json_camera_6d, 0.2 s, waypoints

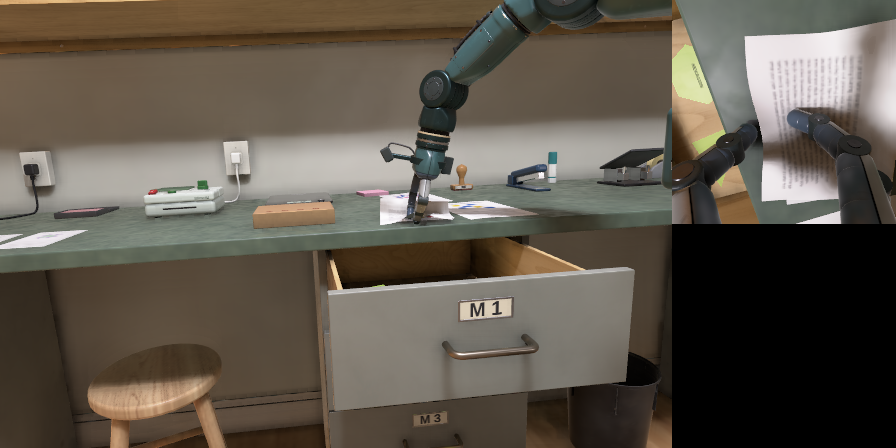R 153 -19 800, -16 95 28, 10 -27 96, 33, tips 0 -27 120, 10 9 123, -10 31 123. Camera 336, -5 -98 -18
{"arm": {"position": [0.153, -0.019, 0.800], "rotation": [-0.982, -0.184, 0.053, 0.102, -0.270, 0.957], "gripper": 0.033, "thumb": [0.000, -0.027, 0.120], "index": [0.010, 0.009, 0.123], "middle": [-0.010, 0.031, 0.123]}}

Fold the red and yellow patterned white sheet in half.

{"arm": {"position": [0.154, -0.015, 0.800], "rotation": [-0.982, -0.179, 0.054, 0.102, -0.270, 0.957], "gripper": 0.014, "thumb": [0.000, -0.018, 0.124], "index": [0.010, 0.009, 0.123], "middle": [-0.010, 0.031, 0.123]}}
